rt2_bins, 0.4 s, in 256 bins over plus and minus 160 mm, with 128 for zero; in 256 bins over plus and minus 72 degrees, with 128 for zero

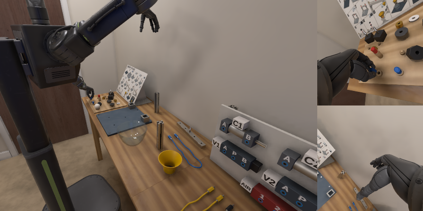R 517 -141 582, 0 0 -100, 100 0 0, 81, tips 13 -10 103, 18 89 104, 3 89 105, -11 90 102, -24 88 86. L 367 431 48, 0 0 -100, -96 -28 0, 6, tips 12 -29 104, 20 -48 106, 5 -48 105, -8 -34 51, -18 -33 46. Base. Camera -139 -853 590, 65 62 -44, 69 -72 2

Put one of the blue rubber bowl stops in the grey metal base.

0 128 128 128 128 128 128 0 128 128 128 128 128 128 128 128 128 128 128 128 128 128 128 129 120 138 128 128 128 255 128 128 128 128 128 128 128 128 128 128 127 125 128 127 126 128 128 128
